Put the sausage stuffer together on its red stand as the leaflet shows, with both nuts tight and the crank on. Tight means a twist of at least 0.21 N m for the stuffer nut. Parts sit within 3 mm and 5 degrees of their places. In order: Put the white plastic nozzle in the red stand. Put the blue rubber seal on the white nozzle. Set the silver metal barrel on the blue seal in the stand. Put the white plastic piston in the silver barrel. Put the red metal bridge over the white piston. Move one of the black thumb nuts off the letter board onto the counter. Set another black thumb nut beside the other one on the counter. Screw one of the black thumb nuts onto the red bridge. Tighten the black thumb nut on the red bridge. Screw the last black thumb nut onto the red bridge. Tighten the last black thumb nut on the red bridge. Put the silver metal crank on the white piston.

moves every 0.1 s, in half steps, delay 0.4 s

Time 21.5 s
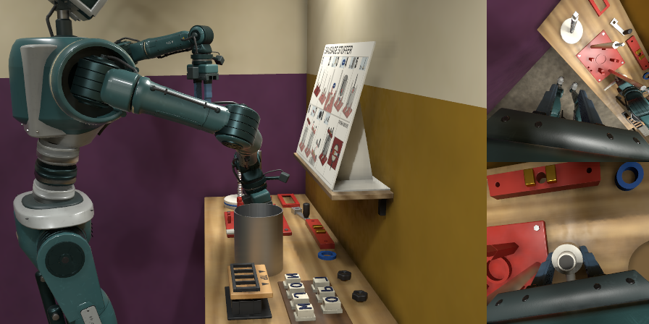C511 R519625611528596505518500402047e497539541 L470542678501600500561499421040e403501709

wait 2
R494492498
R487484496
R479476493500502500500
R473472493
R468470496500504500500
R465470499
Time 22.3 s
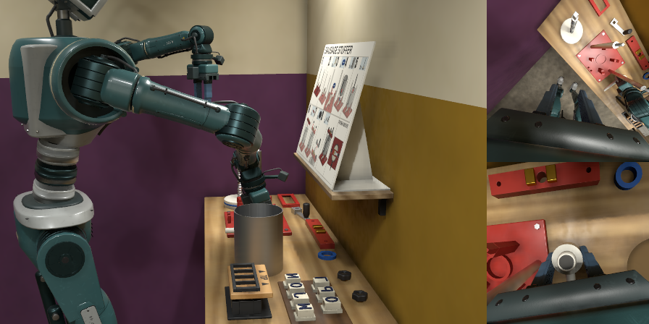C511 R518623611528596505518500402047e497539541 L470542678501600500561499421040e403501709

R462470500
R460470502
R456472507
R455474511
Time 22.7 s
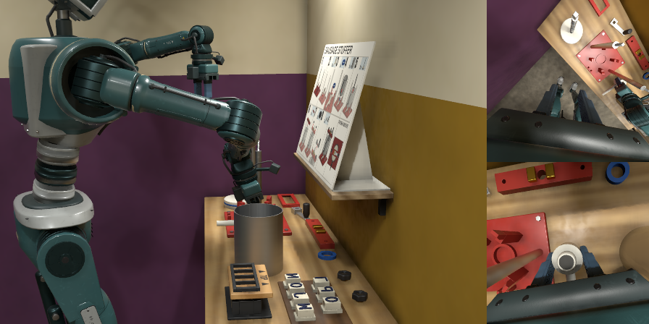C511 R511618610528596505516500401047e498537538 L470542678501600500561499421040e403501709

R455476515
R461478517e502490526
R469482519
R476484524
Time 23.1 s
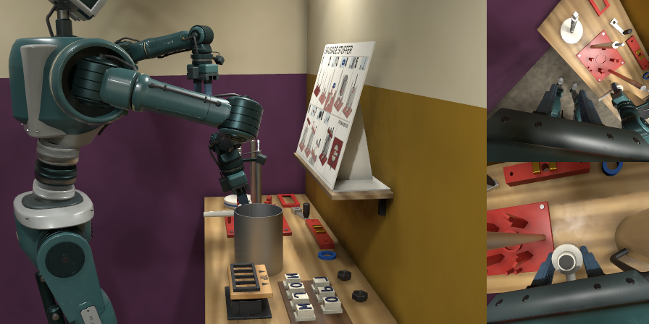C511 R502611611529596505515500401047e498535538 L470542678501600500561499421040e403501709

R479488533
R483490541
R487490546
R488490551500502500500
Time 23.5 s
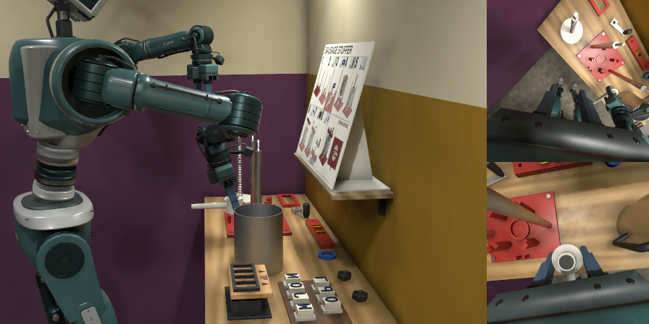C511 R494607615528596505515500401047e499533542 L470542678501600500561499421040e403501709

R489492553
R492494550500500500500
R499496548
R508500547
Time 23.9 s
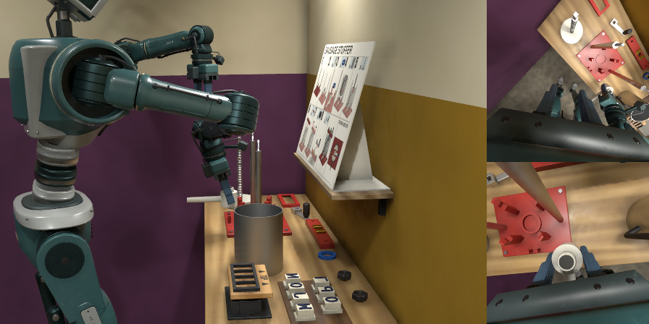C511 R491604624528596504515500401047e497534551 L470542678501600500561499421040e403501709

R519502546
R527504547
R531502548
R532500544
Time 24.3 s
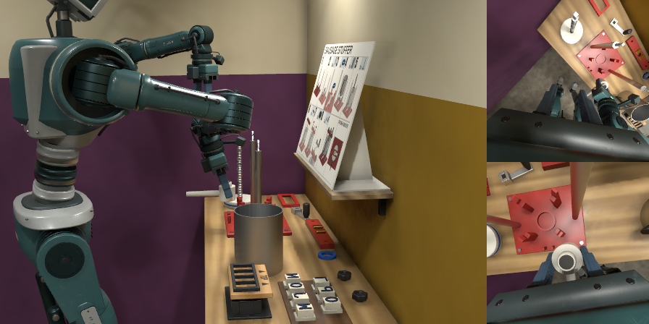C511 R490603635528596504515500401047e494534561 L470542678501600500561499421040e403501709

R533500534
R536502526
R541510517
R542518512
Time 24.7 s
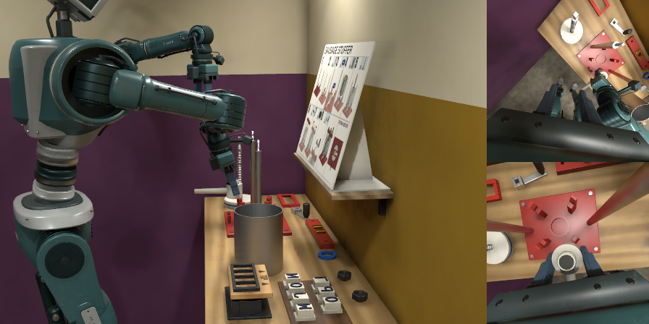C511 R497604646528596504515500401047e490535572 L470542678501600500561499421040e403501709

R542528507
R537534508
R524540504
R511542499
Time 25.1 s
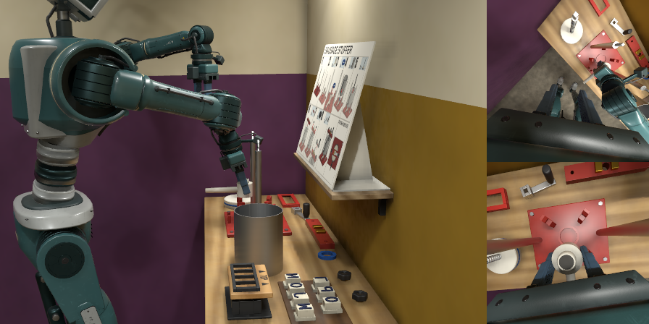C511 R505606650528596504515500401047e487535576 L470542678501600500561499421040e403501709

R503540497
R501538496
R500528500
R499518502
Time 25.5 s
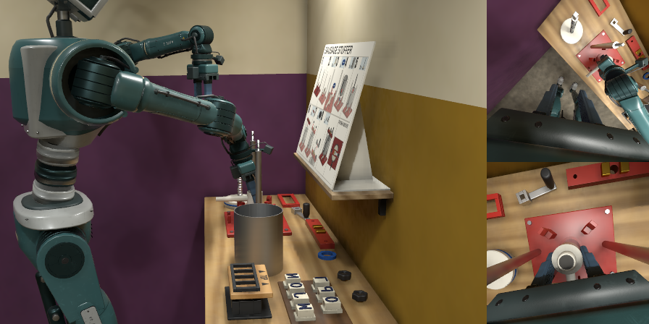C511 R511614651528596504515500401047e484538578 L470542678501600500561499421040e403501709

R499508502
hold
hold
hold
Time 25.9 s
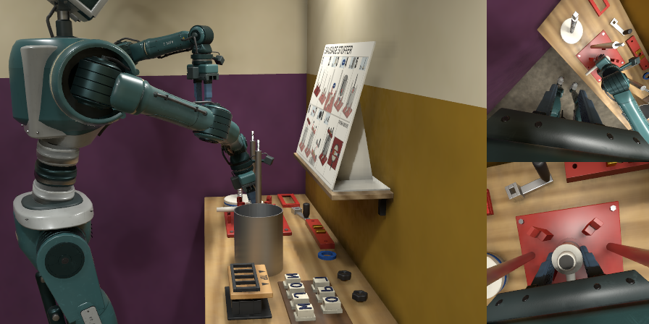C511 R511621651528596504515500401047e481543580 L470542678501600500561499421040e403501709

R501500498
R501502498
hold
R500504500
R501504498
R501506498
